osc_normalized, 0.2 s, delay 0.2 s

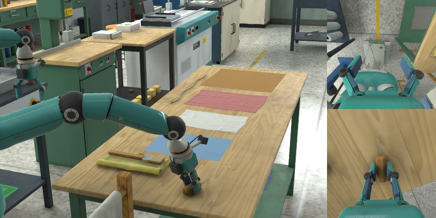R 357 -777 20, 31 -14 -94, -41 -91 0, 25. L 510 -75 192, 0 0 -100, 0 -100 0, 96. Camera -875 -1189 730, 87 36 -33, 37 -93 -3

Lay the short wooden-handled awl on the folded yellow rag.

[-0.002, 0.003, 0.105, 0.000, 0.000, 0.000, 0.68, 0.000, 0.000, 0.000, 0.000, 0.000, 0.000, -1.00]
